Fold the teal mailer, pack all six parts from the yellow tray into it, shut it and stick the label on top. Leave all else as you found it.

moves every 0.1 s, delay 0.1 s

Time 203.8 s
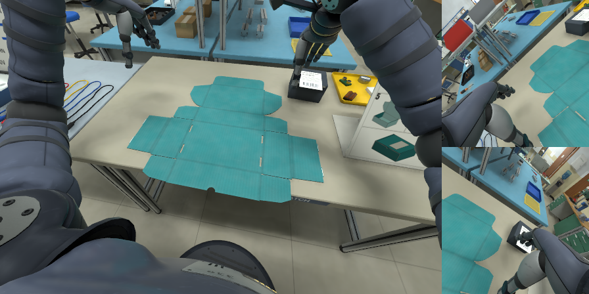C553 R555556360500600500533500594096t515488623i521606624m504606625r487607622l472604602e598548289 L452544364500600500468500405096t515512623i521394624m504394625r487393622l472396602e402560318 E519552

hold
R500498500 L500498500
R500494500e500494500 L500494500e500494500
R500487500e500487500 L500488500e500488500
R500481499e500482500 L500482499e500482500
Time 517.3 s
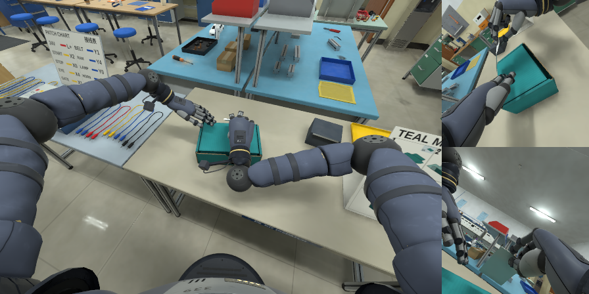C551 R515595360505543590502410543000t517543623i525553625m502551625r490543556l478542551e590573305 L470615373500600500400500496030t555396574i527357597m504347602r483355597l460377585e407551309 E502550

R505520497t497515494i496491496m503492496e507506495
R502521495499499501500m500493496e500509497 L504500499
R500520491497500500500t498516493e498508498 L516502498
R499518489495500500500i498490496 L531504497
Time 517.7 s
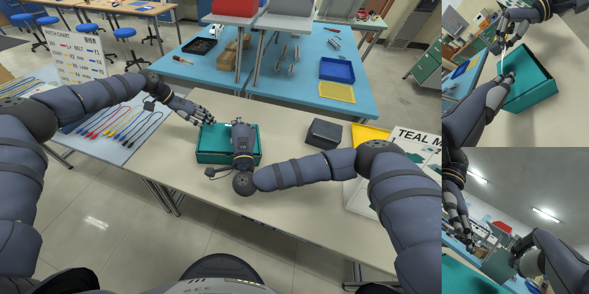C551 R516603358500544590501410544000t515542624i523553625m507551625r490543556l478542551e591576303 L471615373500600500400500496029t555396574i527357597m504347602r483355597l460377585e408551310 E502550

R500517490494500500500 L540505496
R501518493493500500500t500518492i498490495 L541505495e522501511
R500518495493500500500i498490495m499492496 L534508496e520501509
R499517495493500500500m499491495 L525512497e516504506
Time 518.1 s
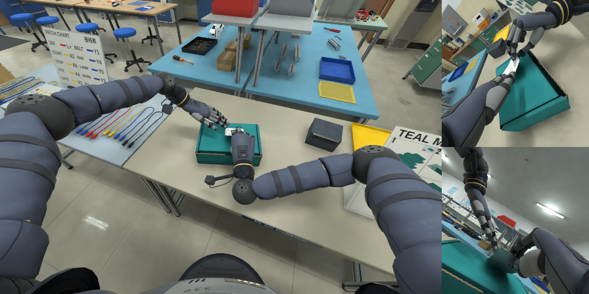C551 R516611354500552585500415552000t515542623i522553624m506552625r490543556l478542551e591578302 L487617371500600500400500497030t555396574i527357597m504347602r483355597l460377585e417551314 E502550

R499510497t500519491i498489495 L515515498
L508516499
R500501500t500520491 L505516499
Ri499488495m499490495 L504515499
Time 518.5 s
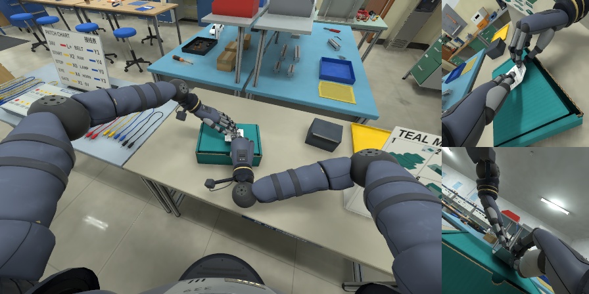C551 R516615353500556583500417556000t515542623i522553624m507551625r490543556l478542551e591580301 L493624371500600500400500497030t555396574i527357597m504347602r483355597l460377585e421555315 E502550

Rt500521491 L502510499
Rt500521490 Lm500502502
Rt500522490 Lr500499499
Rt500524489i496488494m498490494 Lm500504505
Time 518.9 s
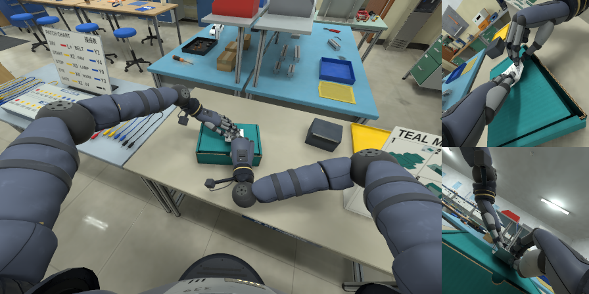C551 R516615353500556583500417556000t516542623i525552624m508551625r490543556l478542551e591580301 L494626371502600500400502496031t555396574i526356597m504343598r483355597l460377585e421557315 E502550

Rt500518492i497491496m498492496 Lm500504505r499499499
Rt500506498i499497499m499497499 Lm500505506r500501501
Rt500499500i501501500m500501500 Lm500506507
Rt500498500i501502500m501502500
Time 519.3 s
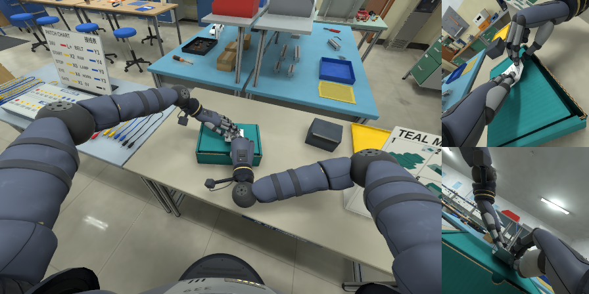C551 R516615353500556583500417556000t516541624i524553625m507552626r490543556l478542551e591580301 L494626371502600500400502496031t555396574i526356597m504344599r482354597l460377585e421557315 E502550

Rt500497500i501503500m501503500 Li501500500m500506507
Rt500496500i500504500m500504500 Lm500507508
Rt500488500i500510500m500512499r500498503l500499504
Rt500486501i499509501m499511500r500497504l500499503 Lm500508509
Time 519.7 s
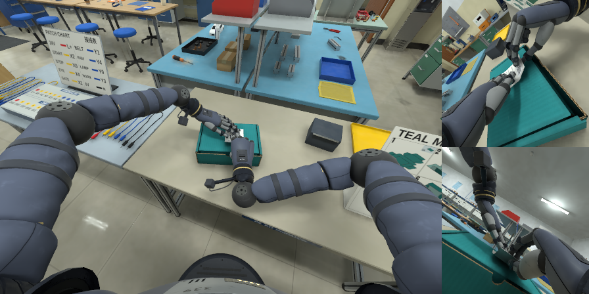C551 R516615353500556583500417556005t515537624i525557625m508556625r490543556l478542551e591580301 L495626371503600500400503496031t555396574i527356597m504344599r482355597l460377585e421557315 E502550

Rt499487500r500498506l501498505
Rt499491500l500500503 Lm501509510
R500500499m499500500r500499503l500501503 Li499500500
R500500492t499497500r500500502l500500502 L499504499m500509510
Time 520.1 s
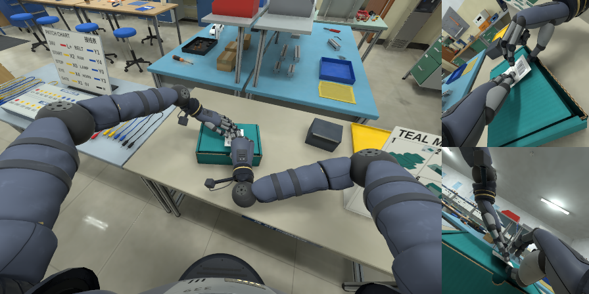C551 R516615353500556583500417556027t516524624i524565626m507565625r490540563l478540556e591580301 L495626371503600500400503496031t555396574i527356597m505345600r482355597l460377585e421557314 E502550

R500501484499500500500t499499500r500500502
R501499479498500500500t499500500r500500502e502502498 Lm498510510
R503493476497500500500t499500500r500500502l500500501e506497499
R511477474491500500500t500500501e517487497 Lm496510510
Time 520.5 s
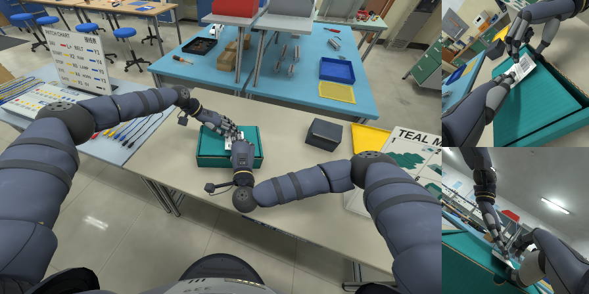C551 R517615347501557582500418557026t515524624i524565626m506565625r490540565l478540558e592580301 L495626370503600500400503497030t555396574i526356597m509346601r482355597l460377585e421557314 E502550

R519463474485500500500t500502501l501500501e528476495 L498505499m495509509
R522456476483500500500t501504500l501499501e530470495 L498505491m494509510
R519458478483500500500t501504500e525472495 L497505482m494509510
R511473486489500500500e514481497 L495506477m496509509
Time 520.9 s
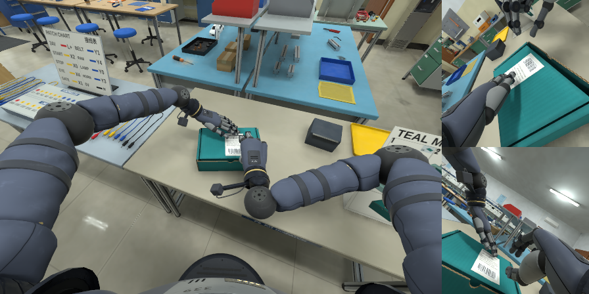C551 R524600336500573569501431573024t515526625i524565626m506565625r490540566l479539559e604569299 L494626368503600501400503496030t555396574i526356597m502346602r482355597l460377585e417556314 E502550

L495505475m500509510
L496505474m502509510
L497505475m504509509e491490497
R500500500 L497505476m506509509e492489497
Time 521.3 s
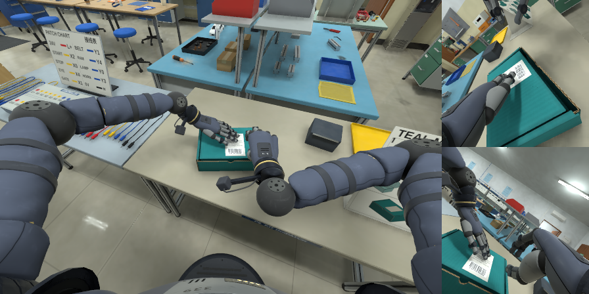C551 R526596333500577564501436577022t515528625i524565626m506565625r490540566l479539560e605568298 L494626358503600501400503495030t555396574i526356597m496346601r482355597l460377585e411553311 E502550

L496503476m507508509
R500500500 L490494479m507508508
L483482484m508508508
L478471490m507506506
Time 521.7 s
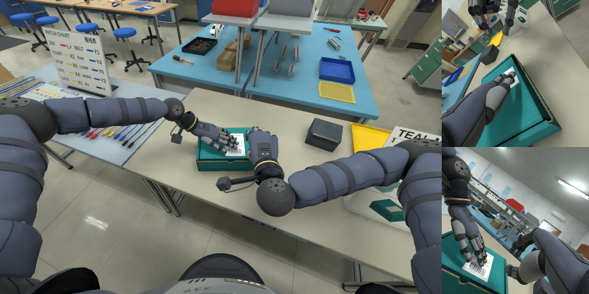C551 R526596333500577564501436577022t515528625i524565626m506565625r490540566l479539560e605568298 L490623349501600500400501496026t555396574i526356597m503354609r482355597l460377585e404549307 E502550

L475464494m503496497e478479485
L469463496499498501500m500492493e475480481
L463467496499495501500m498493493e472482476
L455476495499491500500m498497496e468487470
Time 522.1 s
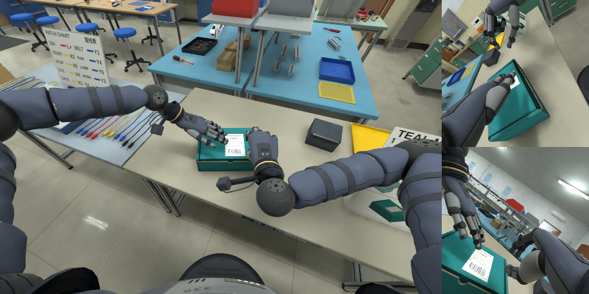C551 R526596333500577564501436577022t515528625i524565626m506565625r490540566l479539560e605568298 L476608347500600500400500493029t555396574i526356597m505347604r482355597l460377585e393540299 E502550

L449482495499487500500
L446485496500486500500m499500500
L449487496500487501500m500501500
L469491498500492501500m500497496
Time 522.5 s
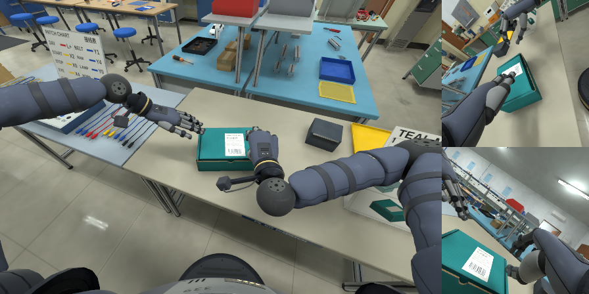C551 R526596333500577564501436577022t515528625i524565626m506565625r490540566l479539560e605567298 L457601345501600500403501476028t555396574i526356597m504350606r482355597l460377585e379539283 E502550

L490497500499497500500m500496495
hold
hold
hold
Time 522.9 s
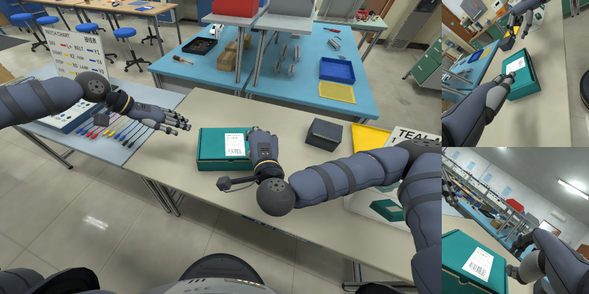C551 R526596333500577564501436577022t515528625i524565626m506565625r490540566l479539560e605567298 L451600345501600499404500471028t555396574i526356597m504350606r482355597l460377585e377539281 E502550

Lm500501500
hold
R500500500 Lm500496495
Lm500494493
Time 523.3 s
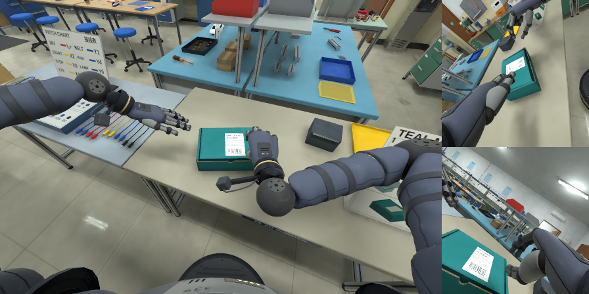C551 R526596333501577564501436577022t515528625i524565626m506565625r490540566l479539560e605568298 L452600345501600499404500471027t555396574i526356597m504353609r482355597l460377585e378539281 E502550

hold
hold
R517496508498495500500t500492500i500508500m500508500 L521509500500503500500m500501500
R535493517496490499500t500484500i500517500m500517500 L543519500500506500500e521499529
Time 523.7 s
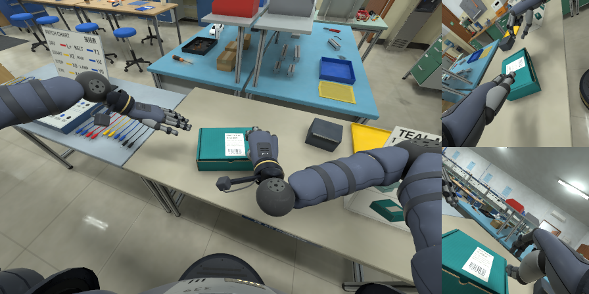C551 R529595334499578563498437578026t515526625i524567626m506567625r490540566l479539560e610566296 L455601345501600499404501472028t555396574i526356597m504350607r482355597l460377585e380539283 E502550

R545492520496489500500t500477500i500523500m500523500 L554524500500508501500m500496495e528499535
R544492520495489500500t500475500i500525500m500525500 L553524500501507501500m500494493e530504534
R542491520495488500500t500476498i499522499m500525499 L549524500501507500500e533507533
R540489520496488499500t500483498m500517500 L545524501500507499500e533509530
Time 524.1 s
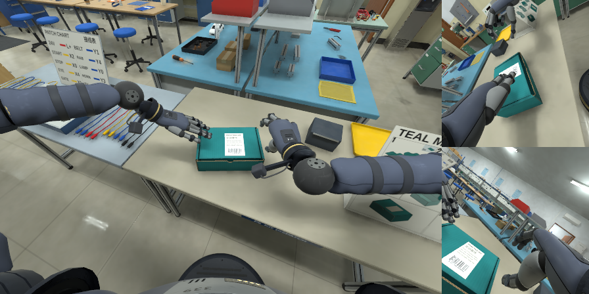C551 R543593342491581557486442580079t515500625i524594626m506594626r490540566l479539560e630553273 L474611345499600499402499482028t555396574i526356597m504350606r482355597l460377585e392540298 E502550

R541491520496489499500i500508498 L539524501500506499500m500501500e531510525
R540492520496490500500m500502500 L532522500e525510518
R526494512497493501500 L521520500501502500500m500497496
R509496504 L512518500m500494493
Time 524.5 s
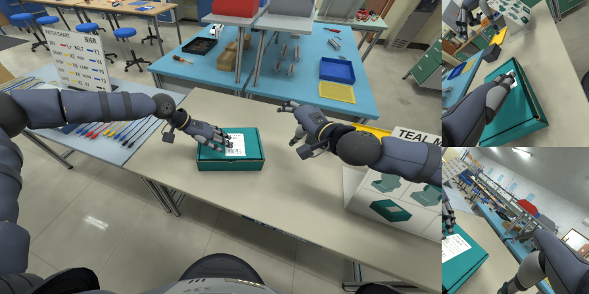C551 R560589350483585550473447580096t515487623i524606624m506606625r490540566l479539560e637547257 L490621345499600499401499489027t555396574i526356597m504352609r482355597l460377585e403544307 E502550

L507517500
L506516499m500496495
L504511499
L502507499m500503503
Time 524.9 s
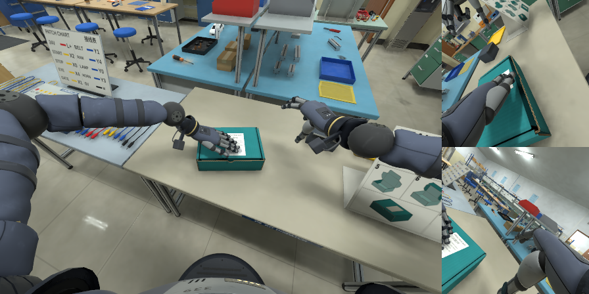C551 R561588350483585550472447580096t515487623i524606624m506606625r490540566l479539560e639547257 L494626346502600501401502490030t555396574i526356597m504345601r482355597l460377585e406548309 E502550

L500505500499500502500m501501501
Lm501504504
Lm500501500
Lm500504503
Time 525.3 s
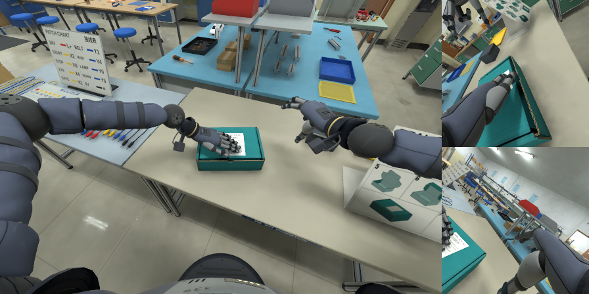C551 R561588350483585550472447580096t515487623i524606624m506606625r490540566l479539560e638547257 L494626346503600501401503489030t555396574i526356597m505346601r482355597l460377585e406549308 E502550

Lm500502500
Lm500505503
R500500501 Lm500503500
hold
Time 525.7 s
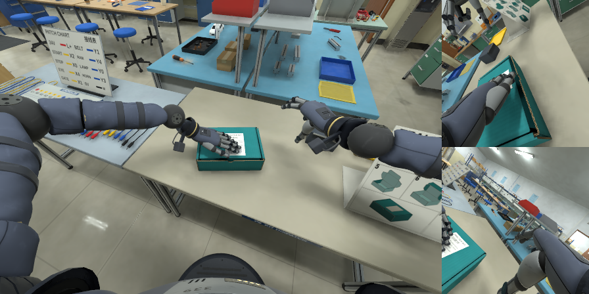C551 R561588350483585550473447580096t515487623i524606624m506606625r490540566l479539560e638547257 L494627346503600500401503489031t555396574i526356597m504345598r482354597l460377585e406549308 E502550

R500500501
R501500502 Lm500503504
Lm500503505
Li501501501r500501500
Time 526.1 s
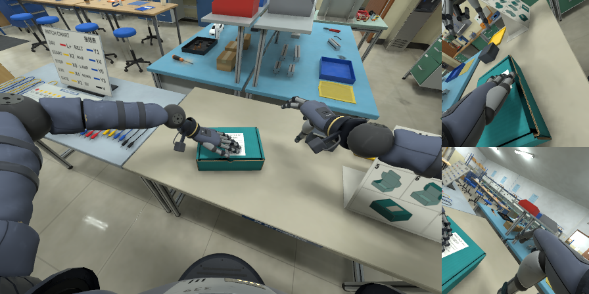C551 R561588351483585550473447580096t515487623i524606624m506606625r490540566l479539560e638547257 L494627346502600500401502489031t555396574i526356596m504345597r482354596l460377585e406549309 E502550

Lm500504506
L499503499r500501501
Lm500505506r500502502
Lm500505507
Lr500502502
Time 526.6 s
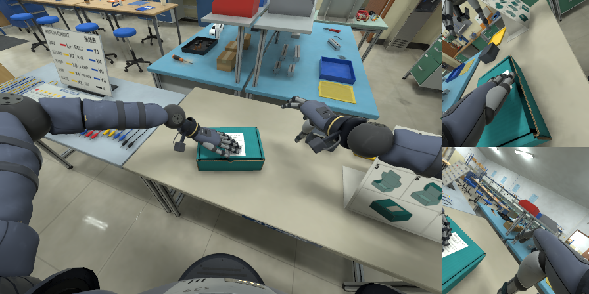C551 R561588351483585550473447580096t515487623i524606624m506606625r490540566l479539560e638547257 L494627346502600500401502489031t555396574i527357597m504345598r482355597l460377585e406549308 E502550

Lm501506507r500500501
Lm501506507
Lm501506507r500501502
L496497500m501506507
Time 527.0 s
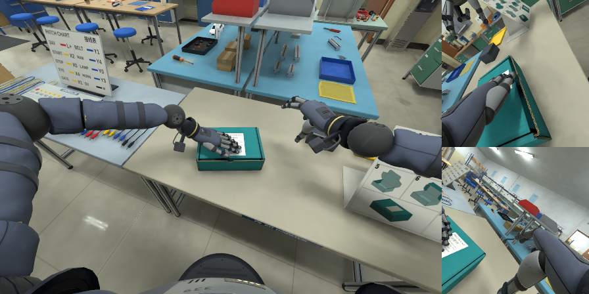C551 R561588351483585550473447580096t515487623i524606624m506606625r490540566l479539560e638547257 L494626346503600501401503489030t555396574i527357597m504345599r482355597l460377585e406549308 E502550

L490483500m501507508r500501501
L484470500m500507507e489479493
L481462499m500501501r500499499
L475464497500497501500m499496496
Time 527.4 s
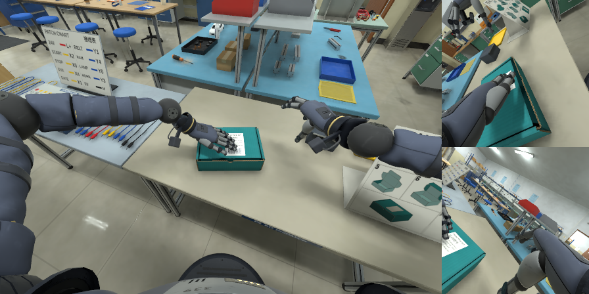C551 R561589351483585550472447580096t515487623i524606624m506606625r490540566l479539560e638548257 L489619345501600500401501489027t555396574i527357597m505352607r483356599l460377585e401543305 E502550

L464470493500494501500m500495495
L455476490499492500500
L449482488499491500500e462491461
L446484488500490500500
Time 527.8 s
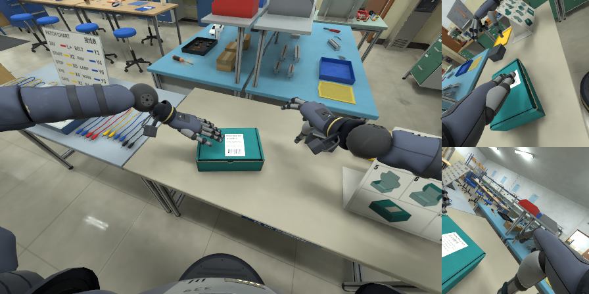C551 R561589351483585550473447580096t515487623i524606624m506606625r490540566l479539560e638548257 L473607342501600500402501480029t555396574i527357597m505347602r482355598l460377585e386538291 E502550

R500500499 L447483487500490500500
L458485489499492500500
L478492494499496501500
hold
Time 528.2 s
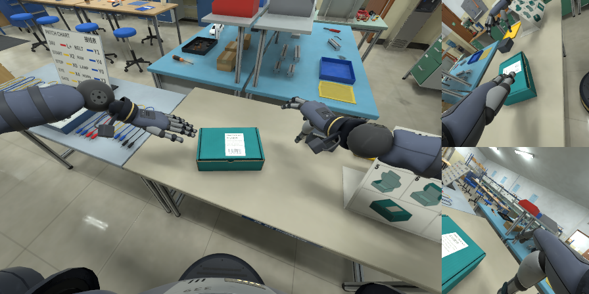C551 R561589351483585550472447580096t515487623i524606624m506606625r490540566l479539560e639548258 L453599337501600500405501468029t555396574i527357597m505347602r482355598l460377585e375538276 E502550

hold
hold
hold
hold
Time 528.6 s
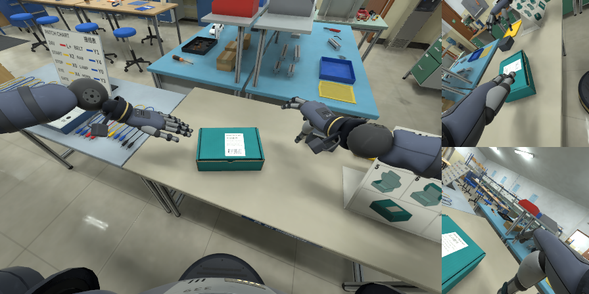C551 R561589351483585550473447580096t515487623i524606624m506606625r490540566l479539560e638548257 L453600337500600500405500468029t555396574i527357597m505347602r482355598l460377585e375538276 E502550

L499500500
hold
hold
hold
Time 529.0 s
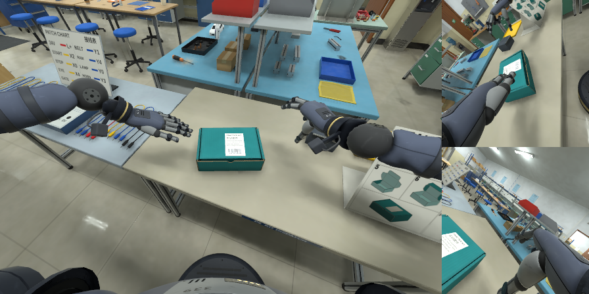C551 R561589351483585550473447580096t515487623i524606624m506606625r490540566l479539560e638548257 L453600337500600500405500468029t555396574i527357597m505347602r482355598l460377585e375538276 E502550

hold
hold
hold
hold
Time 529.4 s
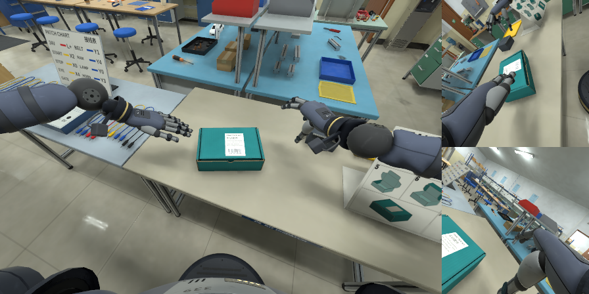C551 R561589351483585550473447580096t515487623i524606624m506606625r490540566l479539560e638548257 L453600337500600500405500468029t555396574i527357597m505347602r482355598l460377585e375538276 E502550

hold
hold
hold
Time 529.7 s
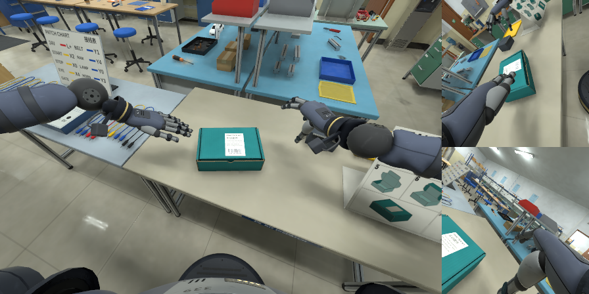C551 R561589351483585550473447580096t515487623i524606624m506606625r490540566l479539560e638548257 L453600337500600500405500468029t555396574i527357597m505347602r482355598l460377585e375538276 E502550

hold
hold
hold
hold
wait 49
done
